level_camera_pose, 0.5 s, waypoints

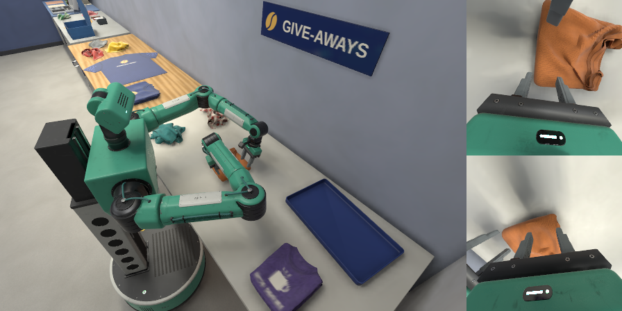R -53 877 824, 21 97 12, -92 24 -32, 50. L 64 883 891, -26 96 -4, -50 -10 86, 50. Base. Camera 950, 0 69 73, 100 0 0
R487719456521597512408524468050 L516721473474596496450490586050 B500500500

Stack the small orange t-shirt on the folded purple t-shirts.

R487721456516597517409508541050 L516722472472596500450486586050
